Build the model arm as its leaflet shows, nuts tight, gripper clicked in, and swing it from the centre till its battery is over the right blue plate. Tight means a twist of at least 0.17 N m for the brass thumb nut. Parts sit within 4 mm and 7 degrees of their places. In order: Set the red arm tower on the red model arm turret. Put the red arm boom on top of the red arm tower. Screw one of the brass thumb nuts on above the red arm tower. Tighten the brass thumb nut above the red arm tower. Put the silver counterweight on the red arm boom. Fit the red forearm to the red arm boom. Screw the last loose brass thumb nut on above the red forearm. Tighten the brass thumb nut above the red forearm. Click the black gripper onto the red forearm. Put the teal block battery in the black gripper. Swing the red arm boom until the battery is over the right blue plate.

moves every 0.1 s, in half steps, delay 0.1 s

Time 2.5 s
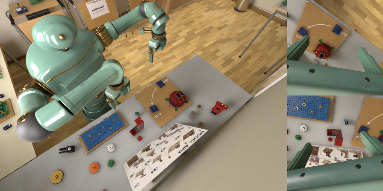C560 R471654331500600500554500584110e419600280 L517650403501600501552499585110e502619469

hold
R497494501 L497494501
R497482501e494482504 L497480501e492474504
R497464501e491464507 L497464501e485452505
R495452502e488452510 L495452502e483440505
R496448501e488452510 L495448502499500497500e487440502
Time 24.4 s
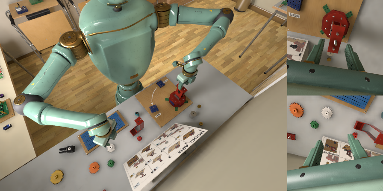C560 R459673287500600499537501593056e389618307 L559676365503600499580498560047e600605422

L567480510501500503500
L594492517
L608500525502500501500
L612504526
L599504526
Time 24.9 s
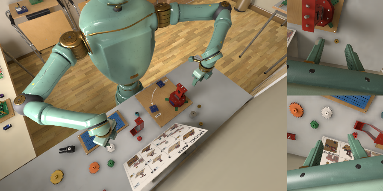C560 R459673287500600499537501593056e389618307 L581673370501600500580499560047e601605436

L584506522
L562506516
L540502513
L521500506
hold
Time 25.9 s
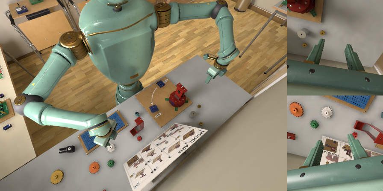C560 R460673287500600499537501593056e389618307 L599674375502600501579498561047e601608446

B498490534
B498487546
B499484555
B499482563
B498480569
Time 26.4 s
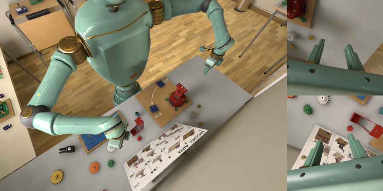C560 R475673285501600499521501598056e401618295 L599674395502600501568498573047e591608463

B498479574
B498479576
B498478576
B498478575
B498480572
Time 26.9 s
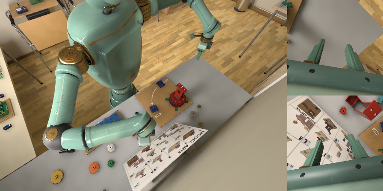C560 R502673288501600499493501600056e427618277 L590674428501600501545498589047e564608490

B498481566
L499500502 B498483558
B499486549
B499489539
B499492528
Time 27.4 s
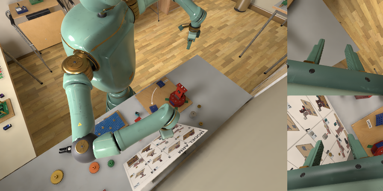C560 R522673295501600500471501596056e453618267 L577674451501600501524498597047e536608507

B499496515
hold
hold
hold
R483504487
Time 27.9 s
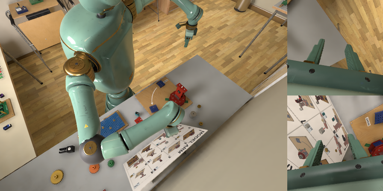C560 R525673297501600500467501594056e459618266 L574674455501600501520498598047e529608510

R465510472
R443518452
R425526436500502500500
R415530430500516500500
R412530427500532500500
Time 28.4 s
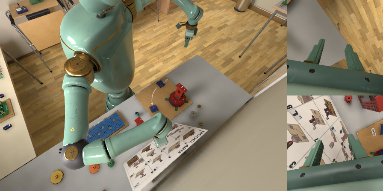C560 R509679283501600500472501596056e440618262 L574674455501600501521498598047e529608510

R410532427500552500500
R407534428500572500500
R405534427500580500500
R407534428502582501500
R409534428502582501500
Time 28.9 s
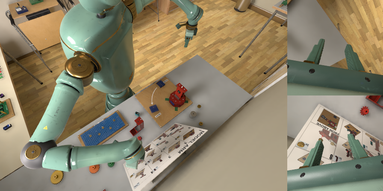C560 R487688265501600499529500596056e418614263 L574674455501600501521498598047e529608510

R410534427499582502500
R410536425499586502500
R411540423500588500500
R414540420498588499500
R417538419498588499500e483500506
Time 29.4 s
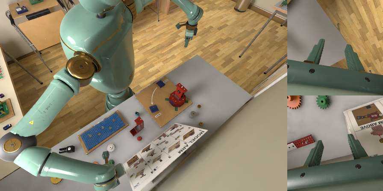C560 R462698244500600500590500544056e404608268 L574674455501600501521498598047e529608510

R418536421500590500500
R419536419500592500500
R419536419499590502500
R423536419499586502500
R431534426498578499500
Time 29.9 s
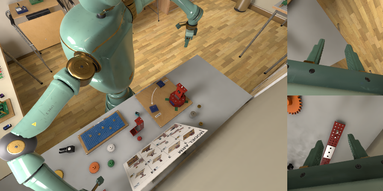C560 R439708222499600500592501461056e403609268 L574674455501600501521498598047e529608510

R442530436498566499500
R458520453498546499500
R473512469498528499500
R488506485499512502500
R498502495499504502500
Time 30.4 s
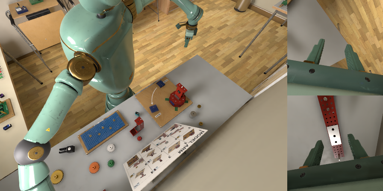C560 R427714208500600500564500423056e411616265 L574674455501600501521498598047e529608510

hold
hold
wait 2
R501500503
hold
hold
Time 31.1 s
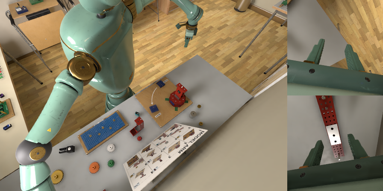C560 R427715208499600500563500423056e412617265 L574674455501600501521498598047e529608510

hold
R498508499
R496518501
R494532500
R492542499
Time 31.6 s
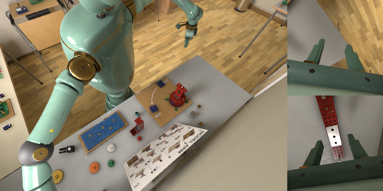C560 R426719208499600500563500423056e414619265 L574674455501600501521498598047e529608510

R493542502
R493538502
R496526501
R500514500500500500500
R500506500
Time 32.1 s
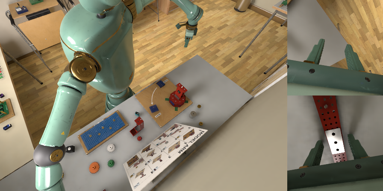C560 R425727208499600500564500423056e419627265 L574674455501600501521498598047e529608510

hold
hold
R500498500500500500460
R500498500500500500460
R500500500500500500460
R497500501500500500490
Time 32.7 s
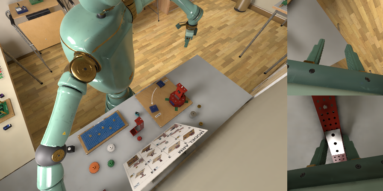C560 R425728208499600500564500423033e419627265 L574674455501600501520498598047e529608510

R497500501500500500490
R500500500500500500490
R500500500
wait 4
R500488500
R497474501
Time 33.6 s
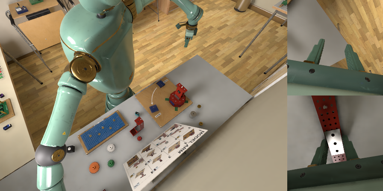C560 R425727209499600500564500423033e419626265 L574674455501600501521498598047e529608510

R498458499
R500446500
R500452500
R500468500
R502484501
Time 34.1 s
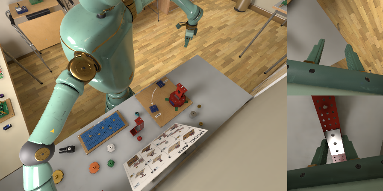C560 R425716208499600500563500423033e412617265 L574674455501600501520498598047e529608510

hold
hold
R499488502
R499474502
R499456502
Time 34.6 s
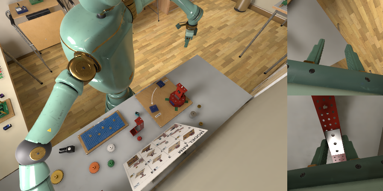C560 R425714208499600500563500423033e410615265 L574674455501600502521498598047e529608510

R499444502
R497452501
R498468499
R500484500
hold
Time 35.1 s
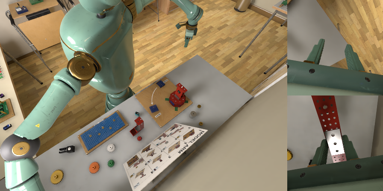C560 R425703209499600500563500423033e405610267 L574674455501600501520498598047e529608510

hold
hold
B500501499
B500504493
B500509484
B500515475
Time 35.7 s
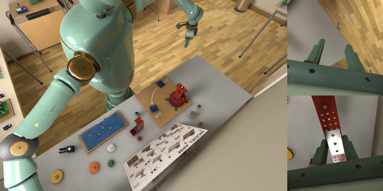C560 R424703209499600500563501422033e404610268 L575674454501600502521498598047e530608510

B500519467
B501524458
B501528451
B501532444
B501535438
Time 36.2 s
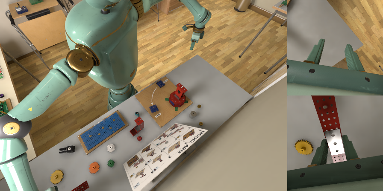C560 R402703224499600500552500414033e390610285 L585674446501600501535498594047e549608508

B502538433
B502542428
B502544425
B503545422
B503546420
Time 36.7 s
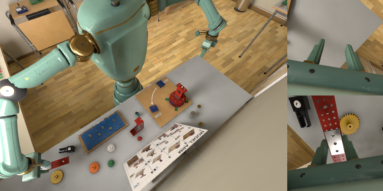C560 R367703260500600500528500404033e372610322 L602674427501600501558498582047e582608496

B503547418
B503547418
B502546419
B502545421
B503544424
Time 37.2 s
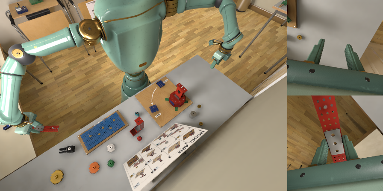C560 R340703312500600500497500400033e363610370 L614674400502600501580498560047e616608471

B502541429
B502538433
B502535438
B501532444
B501528451
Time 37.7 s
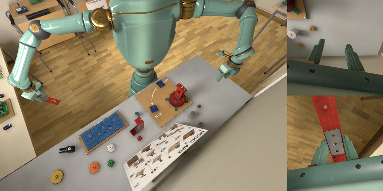C560 R330703362500600500471500404033e367610411 L618674374502600500593498537047e639608442

B501524459
B500520466
B500515474
B500510483
B500504492
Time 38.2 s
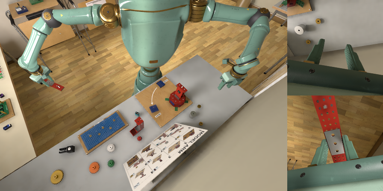C560 R330702391500600500457500410033e375610434 L617674360502600500597498523047e647608424

hold
hold
hold
hold
R512494485500494500500
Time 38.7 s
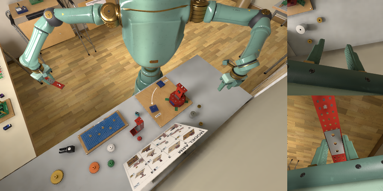C560 R330703393500600501456500410033e375610436 L616674358502600500598498521047e648608422

R525488467500488500500
R543482447500482500500
R559476432500474500500
R574470420500470500500
R585466414501468498500
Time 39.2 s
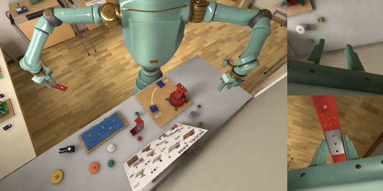C560 R341698380499600501471500404033e375610434 L616674358502600500598498521047e648608422

R588466415501466498500
R590468418498464499500
R593468421498464499500
R595470426501464498500
R596472431501464498500
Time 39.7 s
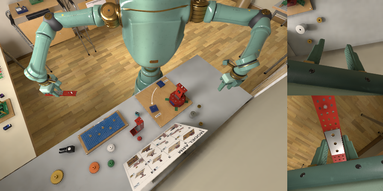C560 R366690358499600500504500400033e377614425 L616674358502600500598498521047e648608422

R597474438500462500500
R604474442500462500500
R610476444500462500500
R612478449501462498500e523510436
R611478453501462498500e527508438
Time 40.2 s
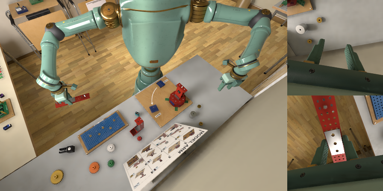C560 R391683342499600500536501407033e380618413 L616674358502600500598498521047e648608422

R615480459500460500500
R619484467500460500500
R620484469499460497500
R622486474501460498500
R623486479500460500500
